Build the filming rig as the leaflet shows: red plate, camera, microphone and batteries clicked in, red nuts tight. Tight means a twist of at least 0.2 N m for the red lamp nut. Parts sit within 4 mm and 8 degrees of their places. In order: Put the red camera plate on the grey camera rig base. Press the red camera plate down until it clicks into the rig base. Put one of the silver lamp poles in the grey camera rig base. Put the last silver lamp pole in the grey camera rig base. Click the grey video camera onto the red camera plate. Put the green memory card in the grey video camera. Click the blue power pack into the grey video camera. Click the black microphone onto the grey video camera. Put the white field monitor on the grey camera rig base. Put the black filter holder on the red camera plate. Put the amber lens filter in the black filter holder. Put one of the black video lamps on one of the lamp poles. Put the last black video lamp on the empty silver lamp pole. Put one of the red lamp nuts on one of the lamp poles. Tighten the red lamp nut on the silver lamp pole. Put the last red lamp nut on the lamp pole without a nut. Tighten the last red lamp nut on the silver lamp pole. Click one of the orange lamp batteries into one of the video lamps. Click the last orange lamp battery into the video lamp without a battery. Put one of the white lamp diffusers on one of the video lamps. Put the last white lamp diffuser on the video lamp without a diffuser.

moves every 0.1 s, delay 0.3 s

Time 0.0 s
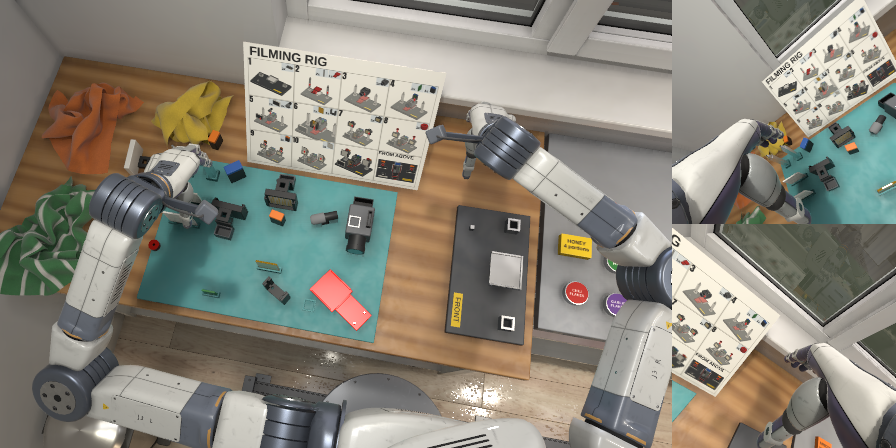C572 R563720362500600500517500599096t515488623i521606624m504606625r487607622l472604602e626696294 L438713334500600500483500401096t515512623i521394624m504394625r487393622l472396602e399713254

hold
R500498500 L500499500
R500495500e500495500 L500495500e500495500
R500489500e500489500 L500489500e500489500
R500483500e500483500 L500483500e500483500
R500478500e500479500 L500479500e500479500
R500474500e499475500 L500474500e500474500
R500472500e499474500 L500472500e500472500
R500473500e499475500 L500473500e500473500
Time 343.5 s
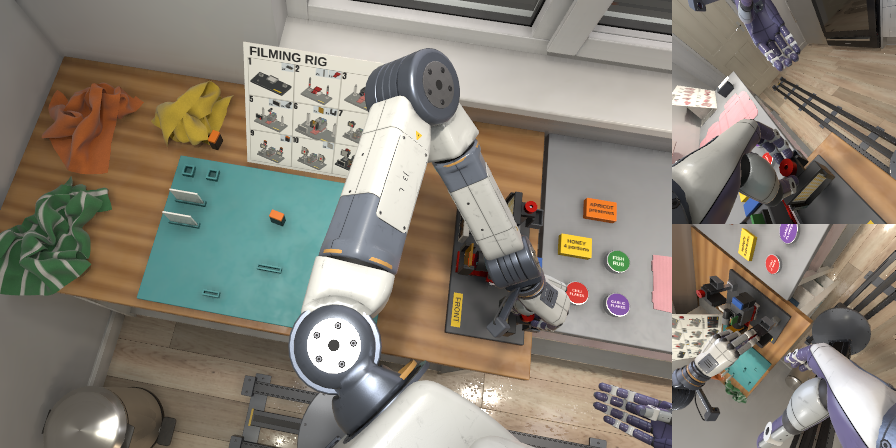C572 R616719249405496532504597524096t515488623i521606624m504606625r487607622l472604602e650683146 L592748287499600500403499524028t515476624i524432625m505433625r490459557l478458551e522656346

L502500499501444500500r500500504l501502503e531542481
L502500499500444500500r500500502
L501500499501444500500r500500502l500500502e536540472
L500500499501444500500e534538469
L500500499501444500500l500499501e537523470
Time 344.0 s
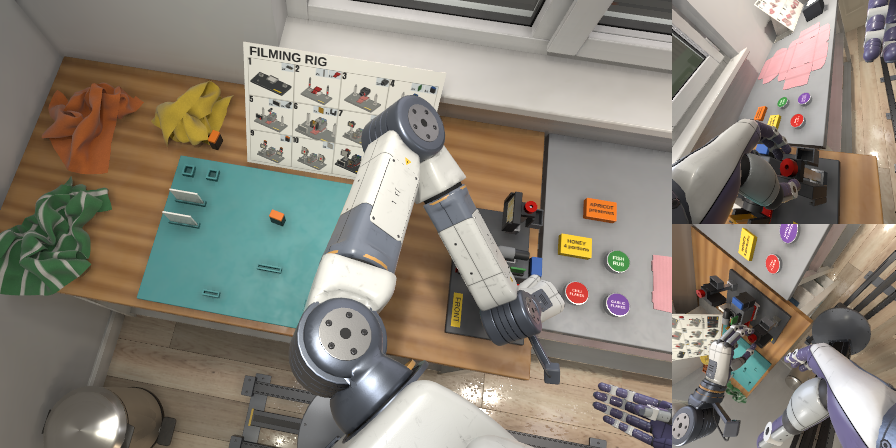C572 R616719249405496532504597524096t515488623i521606624m504606625r487607622l472604602e650683146 L592747287500600499417499444036t515479624i524427625m506428625r490460564l479462557e525674342

L500501499501444501500l500499501e541505474
L501500499501447501500e543485480
L501499499501464501500e531484487
hold
hold
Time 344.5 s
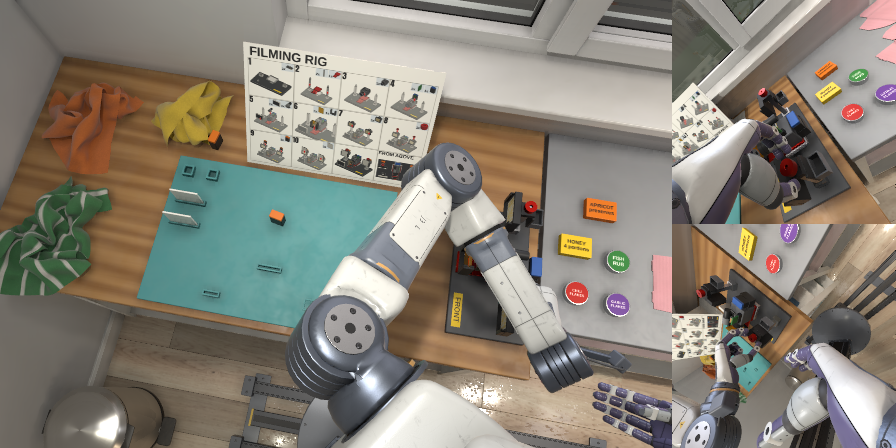C572 R616719249405496532504597524096t515488623i521606624m504606625r487607622l472604602e650683146 L592747287500600499494499400036t515479624i524427625m506428625r490460566l478461559e542687329

L499500500500500500500
hold
hold
L501501500t500496500i500503500m500505500
L501501500500501500500
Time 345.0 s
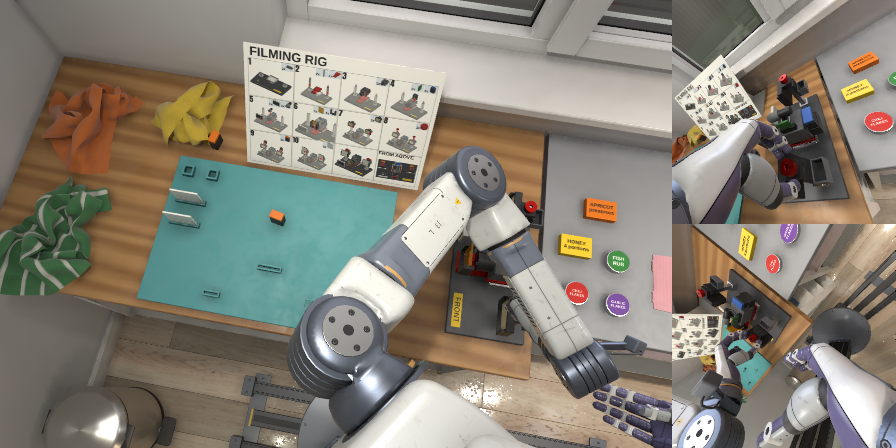C572 R616719249405496532504597524096t515488623i521606624m504606625r487607622l472604602e650683146 L592747287500600500517500401036t515479624i524427625m506428625r490460566l478461559e549683326

L501501500500502500500t500496501i500503501m500505500
L500500500500503500500t500496501i500503501m500505500
L500500500500506500500t500496500i500504500m500505500
L500500500500510500500t500494500i500506500m500505500
L500501500500520500500t500494500i500506500m500506500
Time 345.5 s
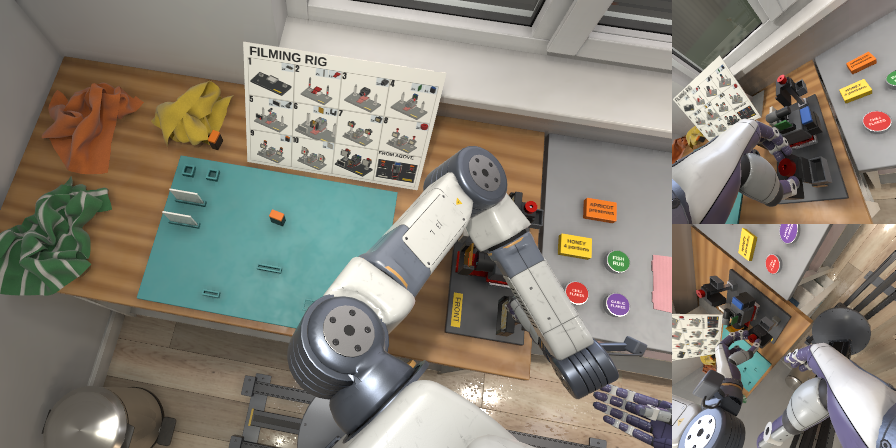C572 R616719249405496532504597524096t515488623i521606624m504606625r487607622l472604602e650683146 L593747287500600500515500401028t515475625i524430625m506433625r490460566l478461559e550683326

L500500500500530500500t499499500i500505500m500500499e495480512
L500501500500544500500t499500499i500506500m500500499
L500500501500553500500t499493498i500503499m500504499e484462523
L499500500500559500500t500484496i499505498m500508498r500500498l501500499
L499499500500560500500t501478493i498506497m499512496r500500497l501500497e471457526
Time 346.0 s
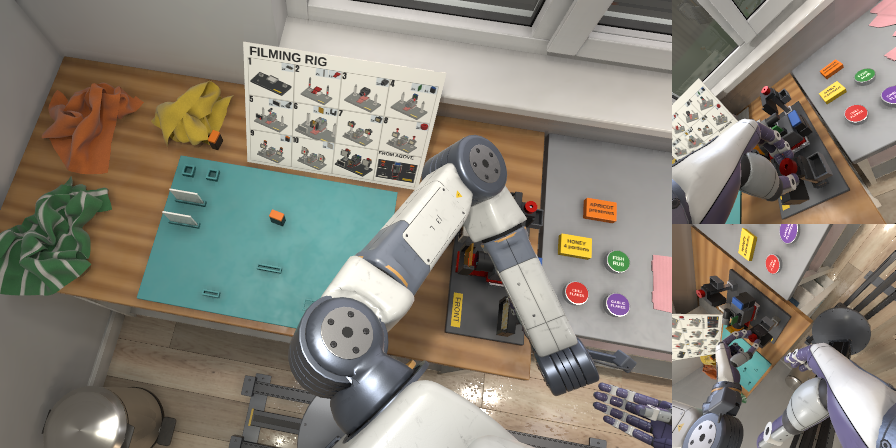C572 R616719249405496532504597524096t515488623i521606624m504606625r487607622l472604602e650683146 L593747287500600500484500401020t516472625i524437626m506437626r490460566l478461559e548679329

L499499500499560500500t501477492i498508497m499513494e462464525
L500499500499560500500r500500497l501500497e452475525
L500499500499560500500t500479493r500500497e450487520
L500499501499560500500l500500498e464478514
L500500500499560500500r500500497l500500498e493462503
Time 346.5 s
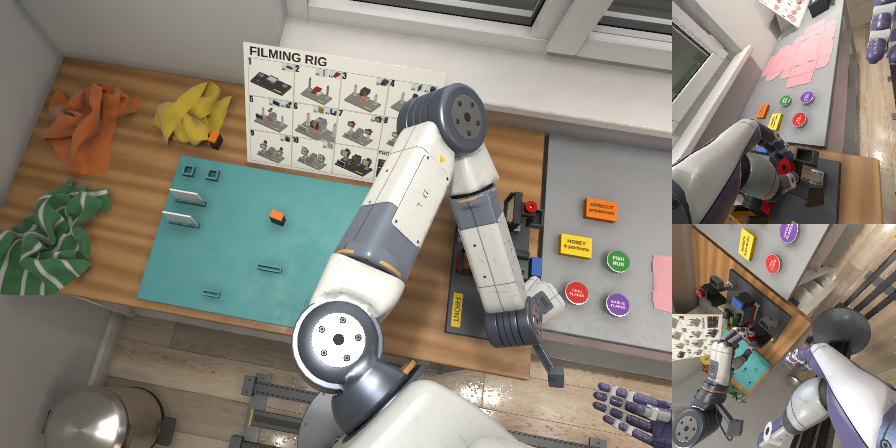C572 R616719249405496532504597524096t515488623i521606624m504606625r487607622l472604602e650683146 L593748287499600500409499458015t517469624i523440625m506437626r490460563l479461557e537661340

L501499500499557499500
L502499501499537499500t499479493m500513495r500499497l500499498
L502499502499517500500
L501499501t498482494i499506498m500511495l500499498
Lt498485495i499505498m500510496r500499499l500499499
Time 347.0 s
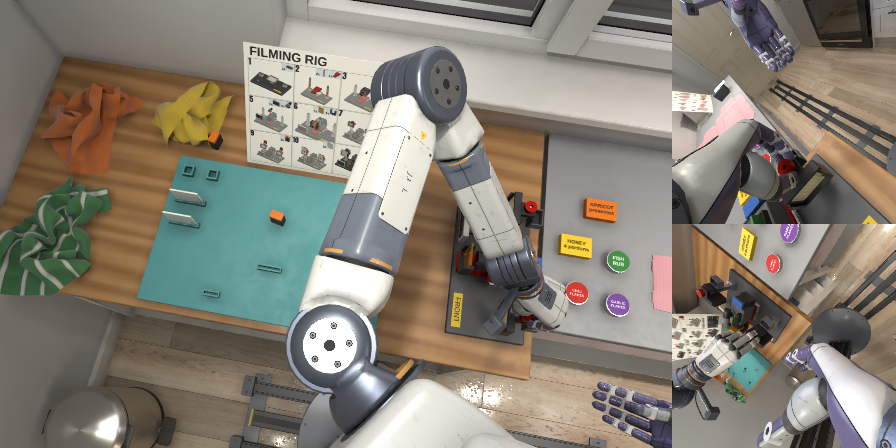C572 R616719249405496532504597524096t515488623i521606624m504606625r487607622l472604602e650683146 L592748286500600501414499551015t517469625i523440625m506437626r490460559l479461553e528647344

Li499505499l500499499
Lt498487496i500504499m500509497
L501499499500499500500t499494499i500502500m500504499
L500499500500498500500t500501500i500499500m500499500r500501500l500501500
L498499500500494500500t500502500i499497500m500497500
